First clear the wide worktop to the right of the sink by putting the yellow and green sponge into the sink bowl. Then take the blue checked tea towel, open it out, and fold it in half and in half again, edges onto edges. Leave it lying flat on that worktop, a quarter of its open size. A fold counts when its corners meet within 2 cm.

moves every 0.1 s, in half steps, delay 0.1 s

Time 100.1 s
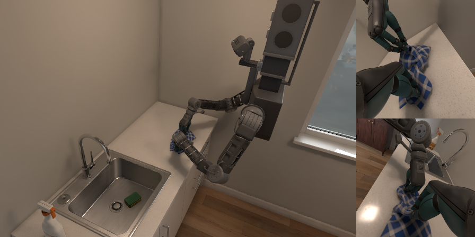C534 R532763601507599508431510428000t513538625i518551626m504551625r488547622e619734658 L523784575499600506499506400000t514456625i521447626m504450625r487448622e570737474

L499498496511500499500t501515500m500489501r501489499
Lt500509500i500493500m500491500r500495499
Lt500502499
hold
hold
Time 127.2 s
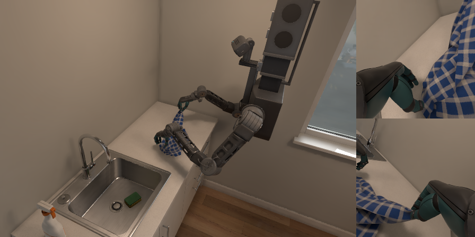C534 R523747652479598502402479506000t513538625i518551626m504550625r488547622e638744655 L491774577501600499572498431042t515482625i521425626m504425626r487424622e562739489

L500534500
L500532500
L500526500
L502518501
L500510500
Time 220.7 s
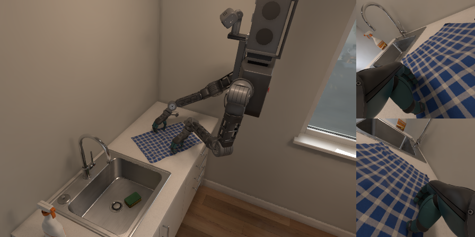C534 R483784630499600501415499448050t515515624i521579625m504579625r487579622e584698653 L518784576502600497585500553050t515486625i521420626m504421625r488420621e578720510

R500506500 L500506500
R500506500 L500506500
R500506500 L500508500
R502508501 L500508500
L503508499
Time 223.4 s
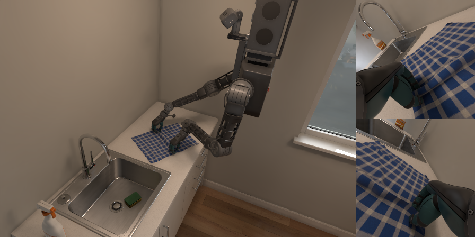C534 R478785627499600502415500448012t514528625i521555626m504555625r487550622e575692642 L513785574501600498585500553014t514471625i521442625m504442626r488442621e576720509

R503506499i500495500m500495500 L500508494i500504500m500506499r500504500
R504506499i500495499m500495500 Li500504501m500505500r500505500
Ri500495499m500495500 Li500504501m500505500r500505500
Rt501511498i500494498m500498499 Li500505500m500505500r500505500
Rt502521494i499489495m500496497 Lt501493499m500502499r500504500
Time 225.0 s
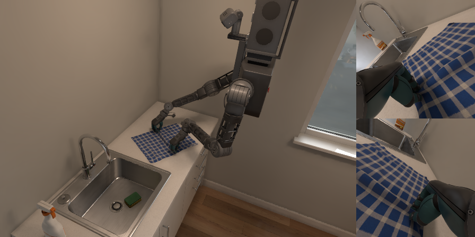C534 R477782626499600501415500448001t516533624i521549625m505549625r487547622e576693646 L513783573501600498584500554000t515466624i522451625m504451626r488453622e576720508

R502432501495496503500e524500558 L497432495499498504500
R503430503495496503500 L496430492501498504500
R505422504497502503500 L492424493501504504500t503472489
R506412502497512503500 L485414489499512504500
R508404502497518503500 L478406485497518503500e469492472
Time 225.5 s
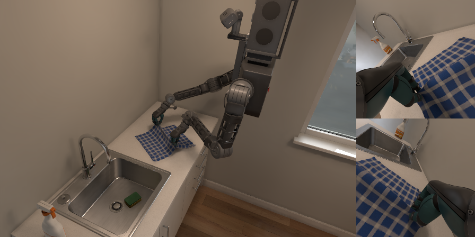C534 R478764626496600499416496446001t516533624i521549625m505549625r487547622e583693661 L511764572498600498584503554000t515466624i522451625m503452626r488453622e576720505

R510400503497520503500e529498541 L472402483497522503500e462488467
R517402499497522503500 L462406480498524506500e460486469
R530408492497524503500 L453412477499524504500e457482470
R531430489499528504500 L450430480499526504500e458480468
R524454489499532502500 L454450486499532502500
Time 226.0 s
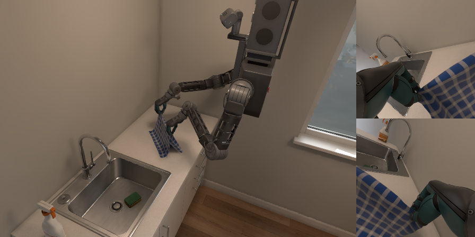C534 R483739626492600497407492464001t515533624i521549625m505549625r487547622e591693673 L503739567493600497593507536000t515466624i522451625m503451626r488453622e566716497

R520474489500536500500 L460470487500536500500
R520478489501536498500 L458476487500536500500
R521480488501536498500 L454478488500536500500
R523482488500536500500 L449480488500536500500
R523482486500536500500 L449484488502536501500
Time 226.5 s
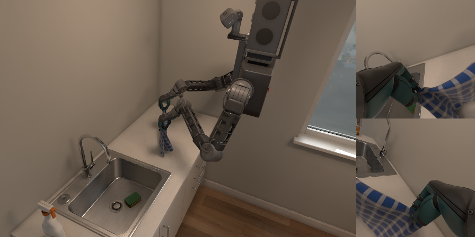C534 R489730623491600500400491495001t514533624i521549625m505549625r487547622e595697671 L491730564492600499600508505000t515466624i522451625m503451626r488453622e558710487

R525484487500536500500 L449486488502536501500
R526484485500536500500 L447484488502536501500
R528486484500536500500 L447484488500536500500
R525486487500532500500 L455486488500532500500
R520490489501524498500 L465490491502524501500
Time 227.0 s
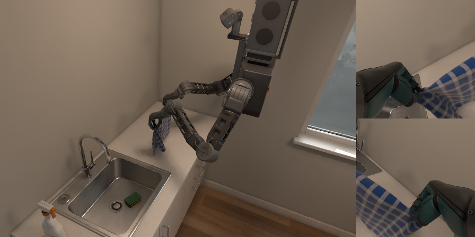C534 R496726620491600502405491529001t513533624i521549625m505550626r487547622e596702664 L477726561492600501596508472000t516466624i522451625m503451626r488453622e551702478

R512494495503514499500 L478494495502514501500
Re494496500 L490498497500506500500
Lt502472489
hold
hold
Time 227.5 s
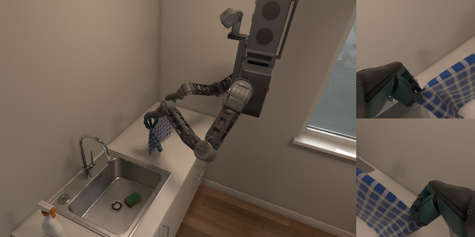C534 R498724618491600504409490540001t513533624i521549625m505550626r487547622e595702662 L472724560493600503591508460000t516466624i522451625m503452626r488453622e548699475

hold
R499502502500500500500
hold
hold
hold
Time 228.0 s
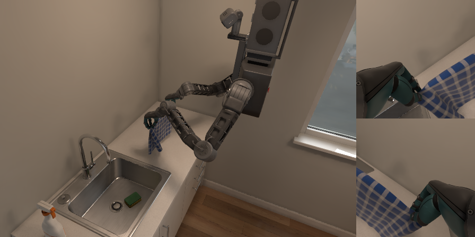C534 R498724618491600504409490540001t513533624i521549625m505550626r487547622e595702661 L472724560493600503591508460000t516466625i522451625m503452626r488453622e548699475

hold
hold
hold
hold
hold
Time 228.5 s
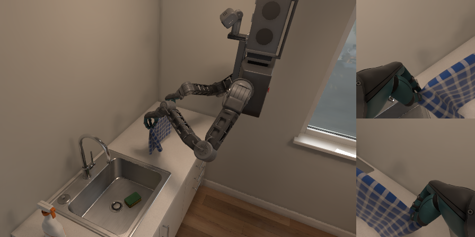C534 R498724618491600504409490540001t513533624i521549625m505550626r487547622e595702661 L472724560493600503591508460000t516466625i522451625m503452626r488453622e548699475

hold
hold
hold
hold
hold
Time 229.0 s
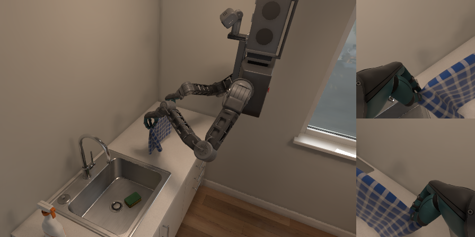C534 R498724618491600504409490540001t513533624i521549625m505550626r487547622e595702661 L472724560493600503591508460000t516466625i522451625m503452626r488453622e548699475

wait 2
L500500500492498504500
L501500503483498507500
L503502505474496511500
L503502503469496513500
L503502505469496513500
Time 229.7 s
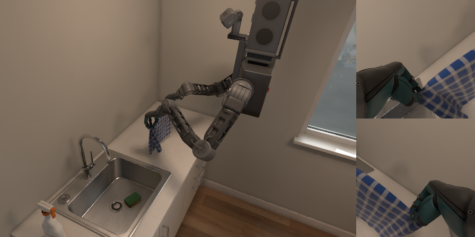C534 R498724618491600504409490540001t513533624i521549625m505550626r487547622e595702661 L472725560487598489591508460000t516466625i522451625m503452626r488453622e545700479

L501502504469498513500
L501502503473498513500
L502500501481498509500
L500500500488498505500
hold
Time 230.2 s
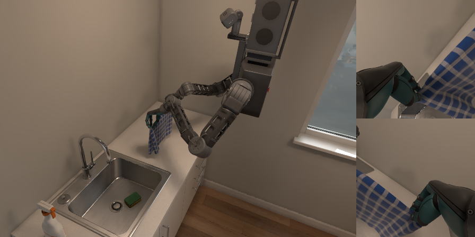C534 R498724618491600504409490540001t513533624i521549625m505550626r487547622e595702661 L472725560477591467591508460000t516466625i522451625m503452626r488453622e541700485

hold
hold
hold
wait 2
B495500500
B483500500
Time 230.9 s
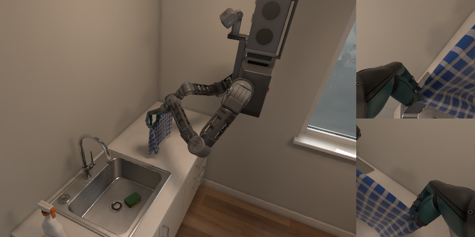C534 R498724618491600504409490540001t513533624i521549625m505550626r487547622e595702661 L472724560477591465591508460000t516466625i522451625m503452626r488453622e541700485

B467500500
B455500500
B450500500
B454500501
B465500501
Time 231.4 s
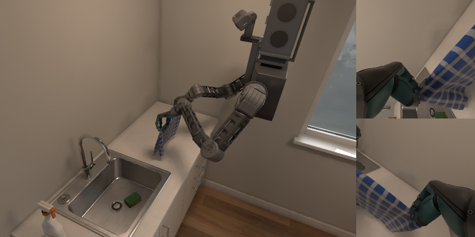C534 R519724609491600504409491540001t513533624i521549625m505550626r487547622e615702652 L493725551477591465591508460000t516466625i522451625m503452626r488453622e562700476

B482500500
hold
hold
hold
hold
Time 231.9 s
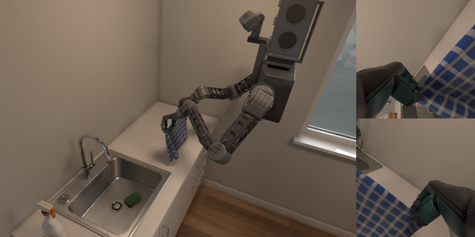C534 R523724607491600504409490540001t513533624i521549625m505550626r487547622e619702651 L497724549477591465591508460000t516466625i522451625m503452626r488453622e566700474

hold
R500500500500500500500 L500500500
hold
hold
hold
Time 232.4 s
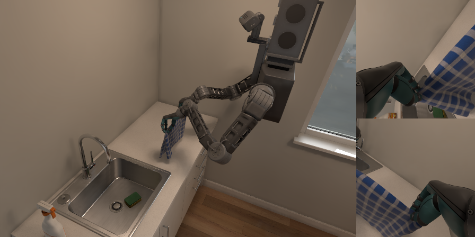C534 R523724607491600504409490541001t513533624i521549625m505550626r487547622e619702650 L497724549477591465591508460000t516466625i522451625m503452626r488453622e566700475

hold
hold
hold
hold
hold
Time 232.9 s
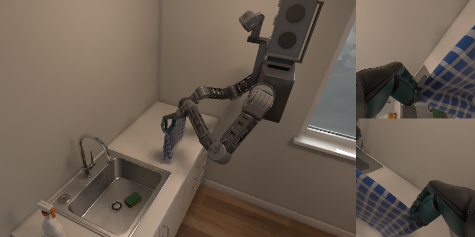C534 R523724607491600504409490540001t513533624i521549625m505550626r487547622e619702651 L497724549477591465591508460000t516466625i522451625m503452626r488453622e566700475

hold
hold
hold
hold
hold
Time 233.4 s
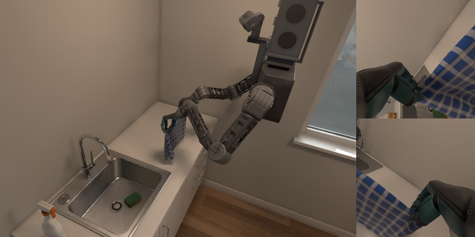C534 R523724607491600504409490540001t513533624i521549625m505550626r487547622e619702651 L497724549477591465591508460000t516466625i522451625m503452626r488453622e566700474

hold
hold
hold
hold
hold
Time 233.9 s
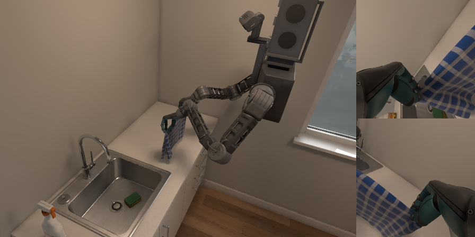C534 R523724607491600504409490540001t513533624i521549625m505550626r487547622e619702651 L497724549477591465591508460000t516466625i522451625m503452626r488453622e566700474

hold
hold
hold
hold
hold
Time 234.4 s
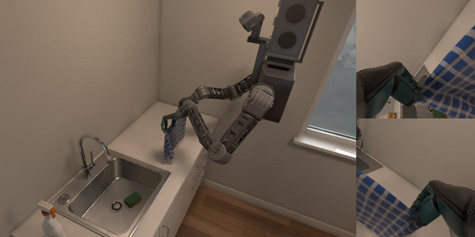C534 R523724607491600504409490540001t513533624i521549625m505550626r487547622e619702651 L497724549477591465591508460000t516466625i522451625m503452626r488453622e566700474

hold
hold
hold
hold
hold
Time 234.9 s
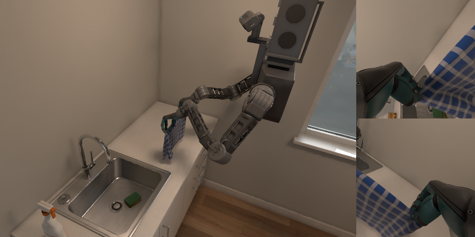C534 R523724607491600504409490540001t513533624i521549625m505550626r487547622e619702651 L497724549477591465591508460000t516466625i522451625m503452626r488453622e566700474

hold
hold
hold
hold
hold
